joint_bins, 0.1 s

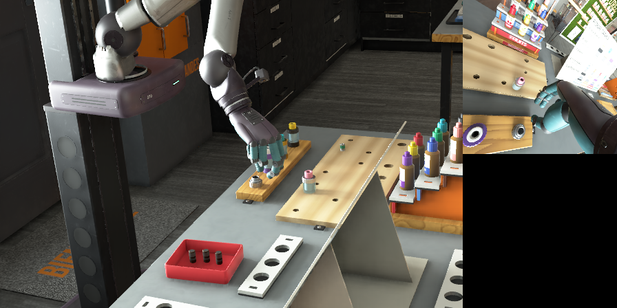R joints -23 60 -62 108 -70 -43 100, 553 -181 74, 0 2 -100, 94 -33 -1, 24, tips 15 27 124, 24 66 125, 6 66 126, -10 40 66, -21 39 60. Torso joints 681. Base. Camera 1266 -1505 733, -48 79 -38, 87 49 -8

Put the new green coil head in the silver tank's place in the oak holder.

117 126 129 128 125 132 131 62 128 128 128 128 128 128 128 128 128 128 128 128 128 128 128 128 128 128 128
